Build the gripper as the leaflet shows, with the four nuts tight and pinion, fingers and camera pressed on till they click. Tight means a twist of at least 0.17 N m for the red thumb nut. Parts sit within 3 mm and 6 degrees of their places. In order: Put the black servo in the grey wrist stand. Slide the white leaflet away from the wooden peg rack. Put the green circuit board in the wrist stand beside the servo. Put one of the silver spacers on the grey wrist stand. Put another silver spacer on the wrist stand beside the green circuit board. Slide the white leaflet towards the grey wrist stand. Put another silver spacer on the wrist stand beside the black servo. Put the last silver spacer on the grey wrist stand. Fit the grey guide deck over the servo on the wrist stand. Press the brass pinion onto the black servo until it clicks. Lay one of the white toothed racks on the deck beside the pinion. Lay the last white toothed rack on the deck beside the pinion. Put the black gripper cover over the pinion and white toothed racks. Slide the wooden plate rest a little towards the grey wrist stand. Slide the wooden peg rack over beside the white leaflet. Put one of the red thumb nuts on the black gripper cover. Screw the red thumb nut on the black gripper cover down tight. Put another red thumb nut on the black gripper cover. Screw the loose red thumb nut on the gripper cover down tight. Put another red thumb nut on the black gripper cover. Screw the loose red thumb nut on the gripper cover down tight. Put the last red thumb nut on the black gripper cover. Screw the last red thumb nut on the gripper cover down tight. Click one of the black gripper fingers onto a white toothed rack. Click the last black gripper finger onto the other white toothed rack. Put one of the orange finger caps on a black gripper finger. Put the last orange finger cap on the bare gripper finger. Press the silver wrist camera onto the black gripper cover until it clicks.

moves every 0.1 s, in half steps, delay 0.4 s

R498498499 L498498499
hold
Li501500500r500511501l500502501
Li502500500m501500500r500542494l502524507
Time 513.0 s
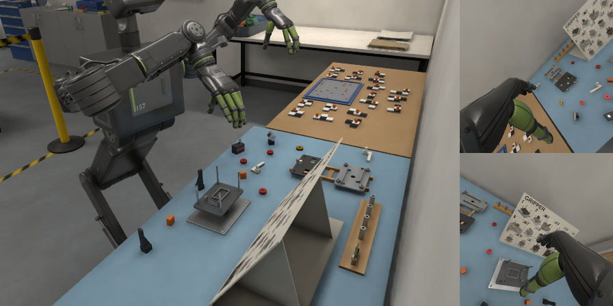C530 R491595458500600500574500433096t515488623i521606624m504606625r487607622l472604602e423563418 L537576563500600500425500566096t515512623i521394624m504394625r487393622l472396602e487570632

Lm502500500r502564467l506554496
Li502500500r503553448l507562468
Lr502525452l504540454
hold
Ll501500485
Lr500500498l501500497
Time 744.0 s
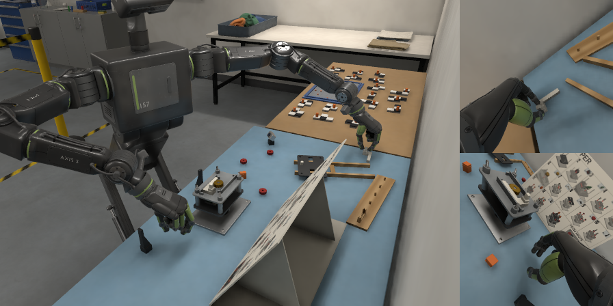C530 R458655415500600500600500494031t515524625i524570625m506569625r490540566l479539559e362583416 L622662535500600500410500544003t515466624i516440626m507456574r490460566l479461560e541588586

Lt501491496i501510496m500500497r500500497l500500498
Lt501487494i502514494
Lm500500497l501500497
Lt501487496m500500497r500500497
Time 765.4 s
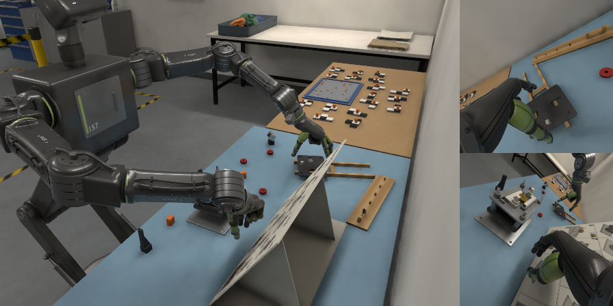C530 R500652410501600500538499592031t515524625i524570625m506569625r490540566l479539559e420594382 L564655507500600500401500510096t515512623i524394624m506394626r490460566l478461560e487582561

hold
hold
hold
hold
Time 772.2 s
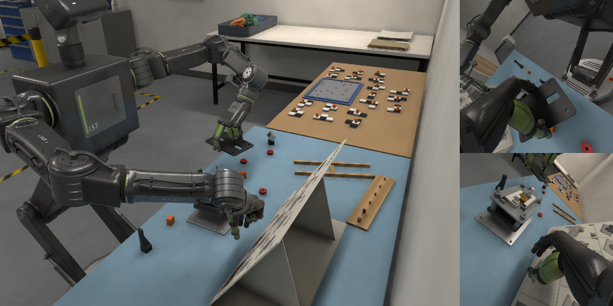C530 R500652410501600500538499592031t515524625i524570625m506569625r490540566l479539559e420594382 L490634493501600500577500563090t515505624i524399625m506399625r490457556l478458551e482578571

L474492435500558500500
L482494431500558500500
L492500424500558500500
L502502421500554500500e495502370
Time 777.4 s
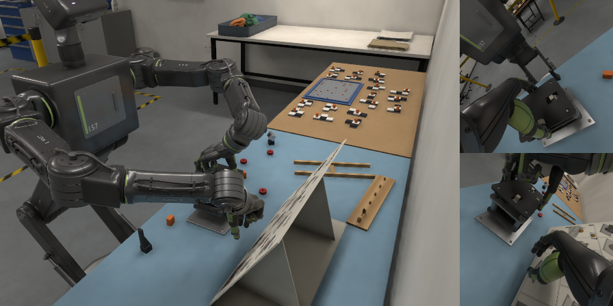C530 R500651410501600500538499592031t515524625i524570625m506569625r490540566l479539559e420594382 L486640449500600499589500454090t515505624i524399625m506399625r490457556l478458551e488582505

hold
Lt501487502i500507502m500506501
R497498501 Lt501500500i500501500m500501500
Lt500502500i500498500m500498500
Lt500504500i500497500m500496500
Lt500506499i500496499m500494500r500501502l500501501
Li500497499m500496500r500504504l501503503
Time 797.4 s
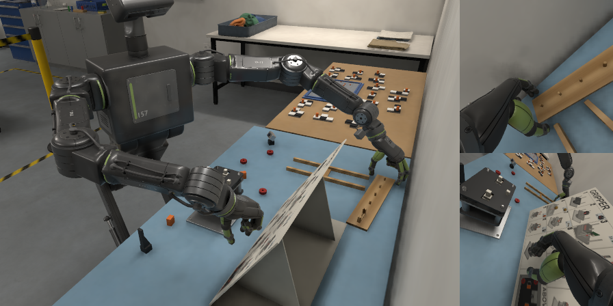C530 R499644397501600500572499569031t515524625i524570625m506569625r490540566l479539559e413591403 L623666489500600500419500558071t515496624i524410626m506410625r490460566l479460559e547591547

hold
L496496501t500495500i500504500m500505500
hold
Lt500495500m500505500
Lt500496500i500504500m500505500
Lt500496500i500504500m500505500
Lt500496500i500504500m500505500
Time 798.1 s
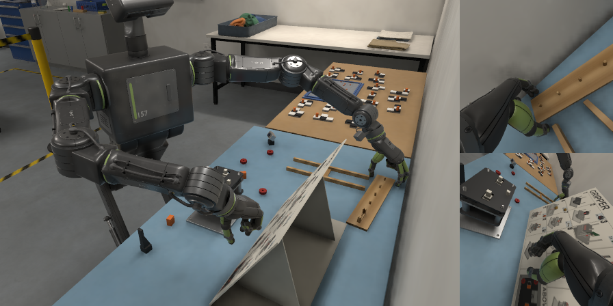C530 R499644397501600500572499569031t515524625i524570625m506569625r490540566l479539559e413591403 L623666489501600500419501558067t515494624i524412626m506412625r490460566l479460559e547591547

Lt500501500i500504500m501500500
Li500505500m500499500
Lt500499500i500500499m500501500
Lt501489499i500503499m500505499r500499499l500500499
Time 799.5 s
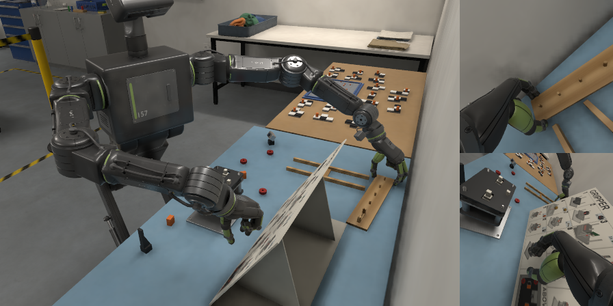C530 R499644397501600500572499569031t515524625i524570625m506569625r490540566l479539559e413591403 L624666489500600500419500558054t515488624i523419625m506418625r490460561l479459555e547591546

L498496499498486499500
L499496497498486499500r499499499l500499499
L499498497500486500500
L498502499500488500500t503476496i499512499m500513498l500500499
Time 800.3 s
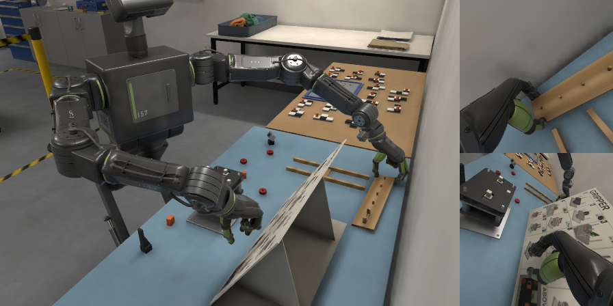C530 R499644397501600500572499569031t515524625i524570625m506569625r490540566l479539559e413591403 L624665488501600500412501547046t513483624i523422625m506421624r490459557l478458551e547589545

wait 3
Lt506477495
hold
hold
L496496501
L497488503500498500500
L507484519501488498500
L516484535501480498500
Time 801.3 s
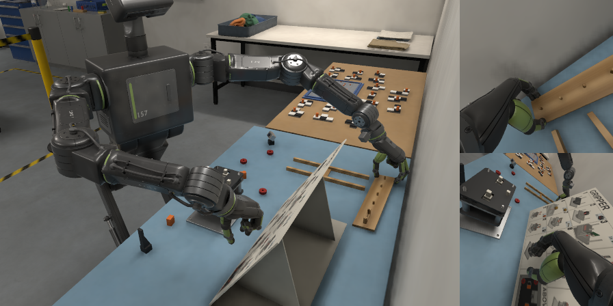C530 R499644397501600500572499569031t515524625i524570625m506569625r490540566l479539559e414591403 L624665488500600499411501546046t513484624i523423625m507422625r490457556l478458551e547589544

L518492537500486500500
L515500532e498520506
L508508521
L503512511
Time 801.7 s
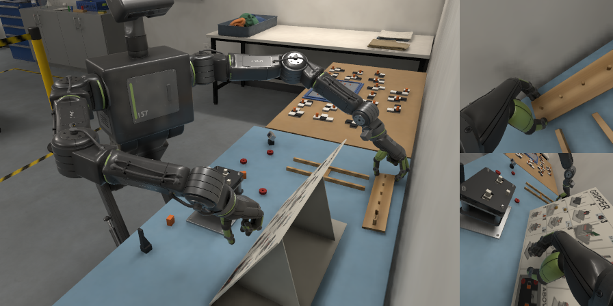C530 R499644397501600500572499569031t515524625i524570625m506569625r490540566l479539559e413591402 L626663492501600500408501539046t516484624i523423625m507423625r490457556l478458551e547588546

L496508499
L493506496501500498500t501476495
L490506491
L488506486
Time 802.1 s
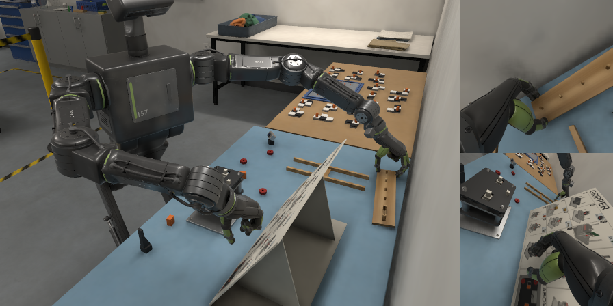C530 R499644397501600500572499569031t515524625i524570625m506569625r490540566l479539559e413590403 L629665497500600500407500537046t516485624i523423625m506423625r490457556l478458551e547591547

L486506483
L485506483
L481504479t506476495
L480504477
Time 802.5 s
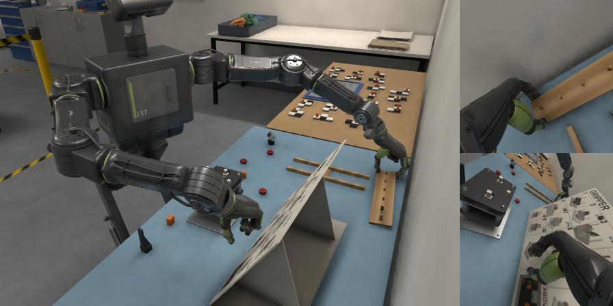C530 R499644397501600500572499569031t515524625i524570625m506569625r490540566l479539559e414591403 L628665496501600500407501537046t513485624i523423625m506423625r490457556l478458551e547591546

L479504473
L478504470
L478504470t508476495m499512497
L477504472
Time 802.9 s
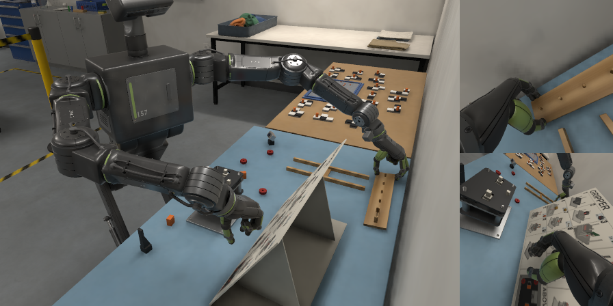C530 R499644397501600500572499569031t515524625i524570625m506569625r490540566l479539559e414591403 L626665492501600500407501537046t512484624i523423625m506422625r490457556l478458551e547590545

L479504474
L481504475
L482506478
L483506480
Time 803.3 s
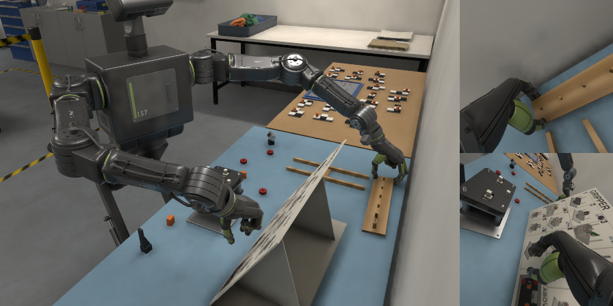C530 R499644397501600500572499569031t515524625i524570625m506569625r490540566l479539559e414591403 L622665485501600500407501537046t514484624i523423625m506423625r490457556l478458551e547589543

hold
hold
hold
hold
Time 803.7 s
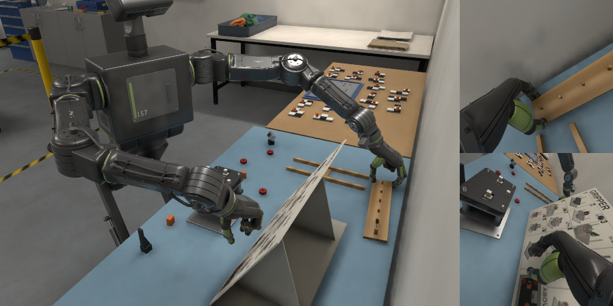C530 R499644397501600500572499569031t515524625i524570625m506569625r490540566l479539559e414590403 L619665481501600500407500537046t514485624i523423625m506423625r490457556l478458551e547588541

Lt507476495i499511498
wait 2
L496502499
L496498499
L492498491
L488498486
L485498481500502500500
L484498478
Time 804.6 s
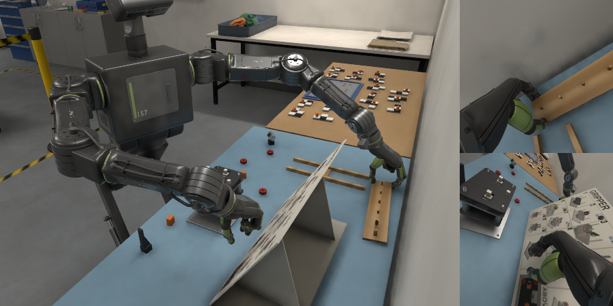C530 R499644397501600500572499569031t515524625i524570625m506569625r490540566l479539559e414591403 L619665481500600500407500537046t515485624i523423625m506423625r490457556l478458551e547588541

L483498476501502498500
L481498475501504498500
L479498473t501475495m500510497
L478498470498502499500
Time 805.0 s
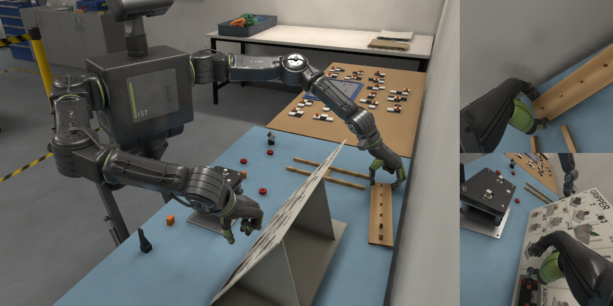C530 R499644397501600500572499569031t515524625i524570625m506569625r490540566l479539559e413590403 L617665477500600500407500538046t519485625i523423625m506424625r490457556l478458551e547588539

L479498468498504499500
Re504500501 L478498470e497496476
L478498470500504500500
L478498470
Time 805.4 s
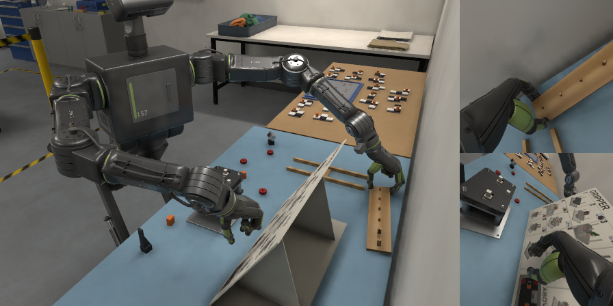C530 R499644397501600500572499569031t515524625i524570625m506569625r490540566l479539559e413590403 L614665471500600501408500540046t519485625i523423625m506424625r490457556l478458551e547588537

L479498473501502498500t501475495
L481498473501504498500
L483498476
L483498480498502499500
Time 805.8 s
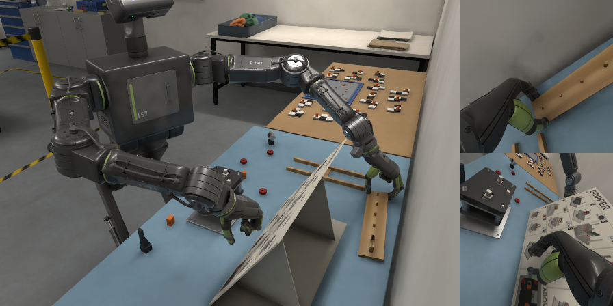C530 R499644397501600500572499569031t515524625i524570625m506569625r490540566l479539559e413590402 L610665465500600500409500542046t518485625i523423625m506424625r490457556l478458551e547587533

L485498483
L488498484500502500500
L493498489
L495498496
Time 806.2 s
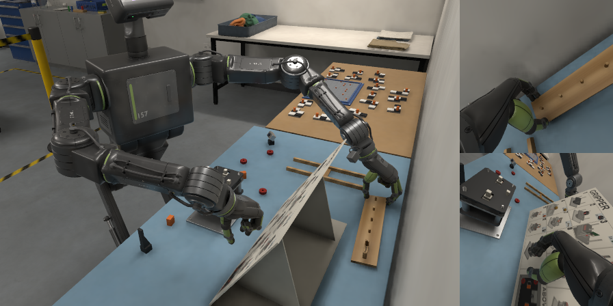C530 R499644397501600500572499569031t515524625i524570625m506569625r490540566l479539559e413590402 L607665459501600500410500544046t517485625i523424625m506424625r490457556l478458551e546587529

L496498501t501475495i499510499
hold
hold
Lt500487498i500505499m500505499
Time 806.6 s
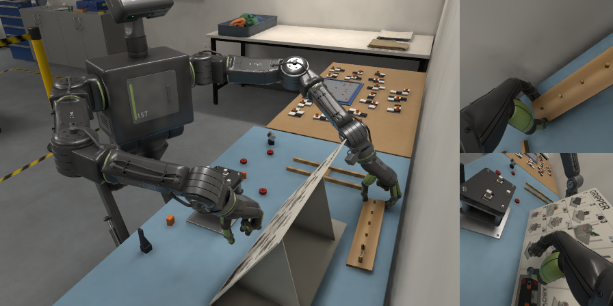C530 R499644397501600500572499569031t515524625i524570625m506569625r490540566l479539559e413590402 L605665456500600500411500545046t517485625i523424625m506424625r490457556l478458551e546588528

Lt501500500i500500499m500501500
Lt500502500i500498500m500498500
Lt500505500i500496500m500496500
Lt500511500i500489501m500489500r500501502l500501501
Lt499512500i500491500m500491500r500504504l501503503
Lt498510499r500501505l500501504
Lt498506499r500501503l501501503
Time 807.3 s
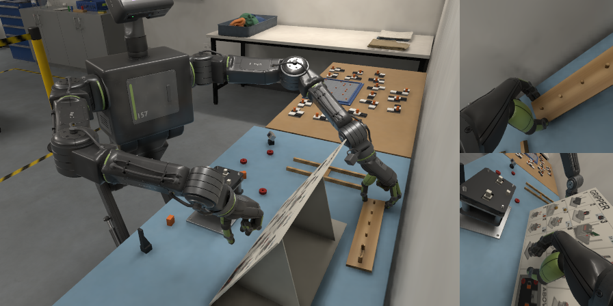C530 R499644397501600500572499569031t515524625i524570625m506569625r490540566l479539559e413590402 L605665456500600500411500545049t517486624i523422625m506422625r490457556l478458551e546588528

L499496504i501500500r500499505l501500506
L501488509t499501500
L504482514
L506478514t500497500r500500502
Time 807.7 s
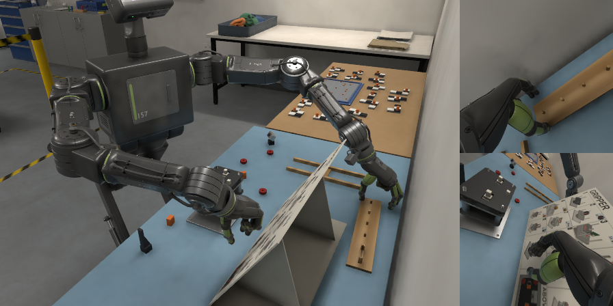C530 R499644397501600500572499569031t515524625i524570625m506569625r490540566l479539559e413590402 L605665456500600500411500545068t516496624i523412625m506413625r490459560l478460554e546588528

L505482512t500496500
Lr500501501
Lr500501501
hold
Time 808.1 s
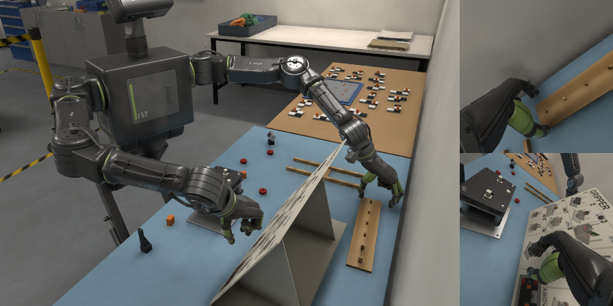C530 R499644397501600500572499569031t515524625i524570625m506569625r490540566l479539559e413590402 L606663458500600500411500545070t515498624i524412625m506413625r490459564l479461559e546586531

hold
hold
hold
hold
L497482501
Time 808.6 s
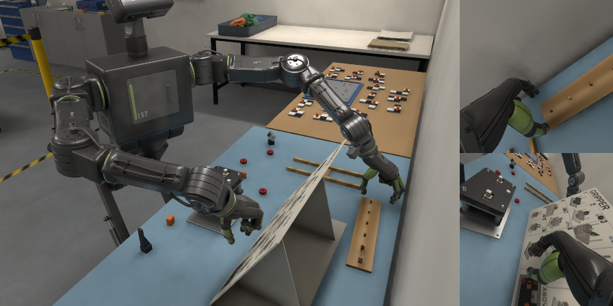C530 R499644397501600500572499569031t515524625i524570625m506569625r490540566l479539559e413590402 L607662459500600500411500545067t515495624i524413625m506413625r490460566l479461559e546586531

L493466502t500492500i500506500m500506500
L480460502500502500500t500486500i500512500m500512500e500474513
L463462505500506500500i500512500m500512500
L439470508501512498500t500498500i500504500m500504500
L417480510500514500500t501495500i499502500m500502500r500500499
L405490510500516500500t500498500i500504500m500504500r500500501
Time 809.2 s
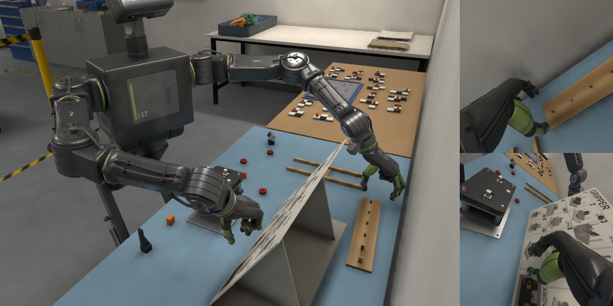C530 R499644397501600500572499569031t515524625i524570625m506569625r490540566l479539559e413590402 L605657459500600500411500546055t515488624i524418625m506418625r490460566l479461559e547583533

L400498511500516500500i500505500r500500501e501506544
L404506512500516500500t500500501i500501500m500501500r500500501
L411508510501516503500t501491499i499504499m500503499r500500498l500500499
L425510506501512503500t500498500i500501500m500501500r500500499l500501500
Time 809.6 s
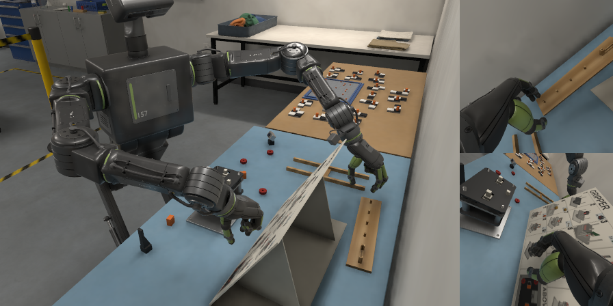C530 R499644397501600500572499569031t515524625i524570625m506569625r490540566l479539559e413590402 L589653461501600500416501554041t515481624i524424625m506425625r490460566l479461559e547578544

L439510506500510500500t500494499i500505499m500504499
L455510505500508500500t499502501i500499501m500500501r500500501l500500501
L465506504i500499500
L474504502499502502500
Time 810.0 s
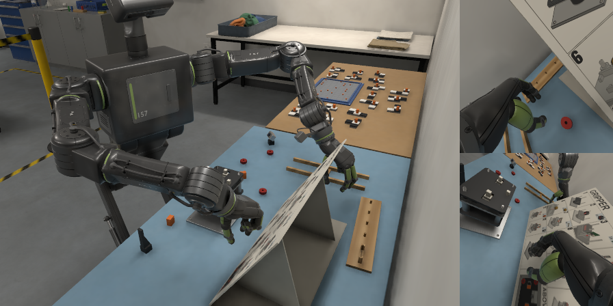C530 R499644397501600500572499569031t515524625i524570625m506569625r490540566l479539559e414590403 L570655462501600500422501563032t516476624i523429625m506429625r490460565l479461559e547580550

L482502503t500501500m500499500
L487502502
L491500501
hold
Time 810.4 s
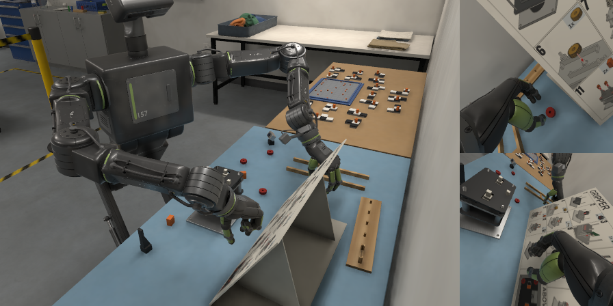C530 R499644397501600500572499569031t515524625i524570625m506569625r490540566l479539559e414590403 L562657463501600499425501566034t515478625i523429625m506429625r490460566l479461560e547581551

hold
hold
hold
hold
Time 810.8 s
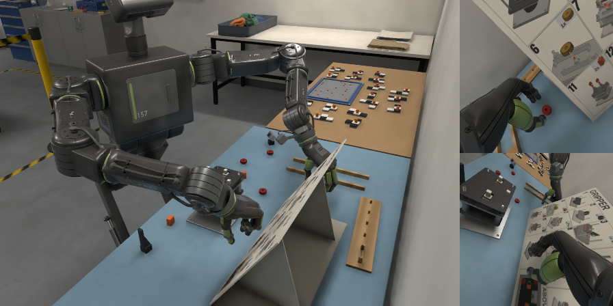C530 R499644397501600500572499569031t515524625i524570625m506569625r490540566l479539559e414590403 L561657463500600499425501566035t515478625i524428625m506428625r490460566l479461560e547582552

L496514499
L494532498
L494540500e502512482
L496536501501502498500
L496520501
L496504501500500500500
hold
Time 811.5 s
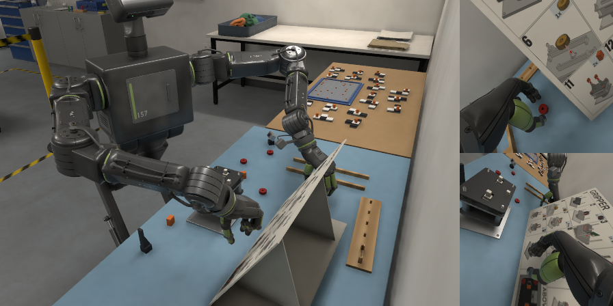C530 R499644397501600500572499569031t515524625i524570625m506569625r490540566l479539559e414590403 L560663463500600499425500566035t515478625i524428625m506428625r490460566l479461560e547584550

hold
Lt500494500i500504500m500505500
hold
Li500504500m500505500
Lt500495500i500504500m500505500
